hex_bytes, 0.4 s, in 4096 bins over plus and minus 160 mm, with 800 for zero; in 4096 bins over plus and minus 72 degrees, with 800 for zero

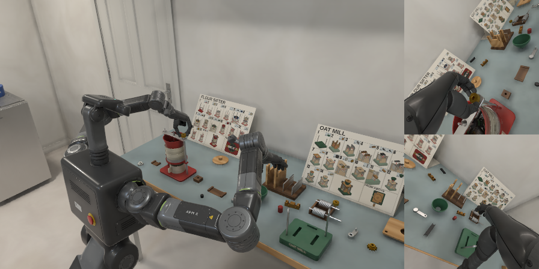R 194 719 1027, 0 100 0, 70 0 71, 96, tips 13 -27 114, 21 122 114, 4 122 115, -13 123 111, -29 119 91. L -136 736 1453, 1 100 3, -94 1 -34, 19, tips 15 -29 124, 24 -64 125, 6 -63 125, -10 -42 56, -22 -42 51. Base. Camera 991, -3 46 89, 100 6 0

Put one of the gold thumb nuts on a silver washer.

800800800800800800000800800800800800800800800800800800800800800800802803819800800800F32800800800800800800800800800800800800800800800800800800
